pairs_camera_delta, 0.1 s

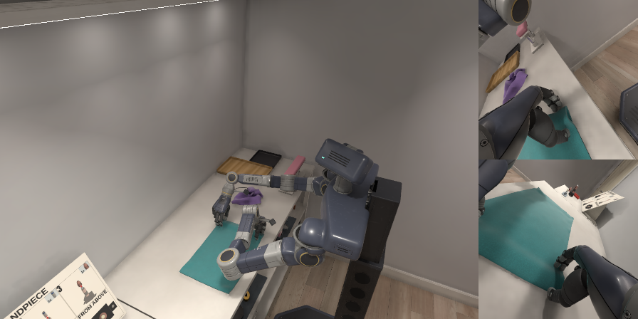R -88 330 1723, -6 89 46, -47 38 -80, 41, tips 15 18 124, 24 74 125, 6 75 125, -10 40 66, -21 39 59. L 102 381 1648, -5 89 46, -41 40 -82, 45, tips 15 -17 124, 24 -79 125, 6 -75 125, -10 -40 66, -21 -39 60. Base. Camera 1179, 2 -86 -51

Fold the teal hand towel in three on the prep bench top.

R: position x=+0 y=+3 z=+2 rotation rx=-0.2 ry=+0.0 rz=+0.0 grip=-7 thumb thumb_x=+0 thumb_y=+3 thumb_z=+0 index index_x=+0 index_y=-5 index_z=+0 middle middle_x=+0 middle_y=-4 middle_z=+0 ring ring_x=+0 ring_y=+0 ring_z=-1 little little_x=+0 little_y=+0 little_z=+0 | L: position x=-1 y=+4 z=+0 rotation rx=-0.7 ry=-0.1 rz=+0.2 grip=-7 thumb thumb_x=+0 thumb_y=-4 thumb_z=+0 index index_x=+0 index_y=+2 index_z=+0 middle middle_x=+0 middle_y=+4 middle_z=+0 ring ring_x=+0 ring_y=+0 ring_z=+0 little little_x=+0 little_y=+0 little_z=-1 | base forward=+0 left=+0 turn_left=+0.0
